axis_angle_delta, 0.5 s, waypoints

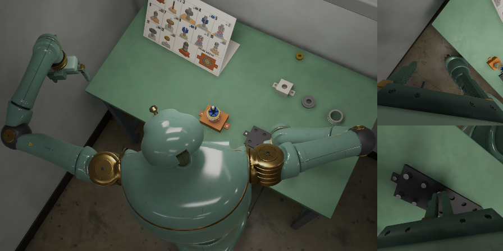R 203 -327 886, 0 0 -100, -24 97 0, 10. L 394 419 1250, 0 0 -100, 0 -100 0, 110. Base. Camera -265 -117 2548, 34 8 -94, 0 -100 -9

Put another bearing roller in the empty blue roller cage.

right position: 0.7 0.9 3.7; rotation: 0.27 -0.49 -0.83 0.1; gripper: 0.0
left position: 0.0 0.0 0.0
base: 0.0 0.0 0.0
